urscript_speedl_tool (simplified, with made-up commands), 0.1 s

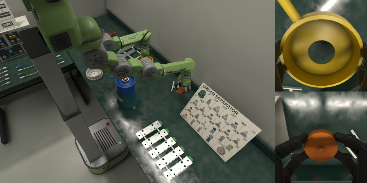R 308 1023 859, 0 100 0, -56 0 83, 43, tips 19 -29 146, 18 30 146, -18 29 146, -18 -29 146. L 42 1009 1182, 0 100 0, 19 0 98, 126, tips 19 72 146, 18 -70 147, -18 -70 147, -18 72 146. Base. Camera 1919, -2 77 64, 100 2 0

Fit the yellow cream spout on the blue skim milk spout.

right: speedl(in_tool([0.029, 0.010, -0.020, 0.00, 0.00, 0.00]), a=5)
right: rq_move(199)
right: set_thumb([0.000, 0.000, 0.000])
right: set_index([0.000, 0.000, 0.000])
right: set_middle([0.000, 0.000, 0.000])
right: set_ring([0.000, 0.000, 0.000])
left: speedl(in_tool([0.013, -0.006, -0.008, 0.00, 0.00, 0.00]), a=5)
left: rq_move(29)
left: set_thumb([0.000, 0.000, 0.000])
left: set_index([0.000, 0.000, 0.000])
left: set_middle([0.000, 0.000, 0.000])
left: set_ring([0.000, 0.000, 0.000])
set_base([-0.254, 0.086, 0.01])
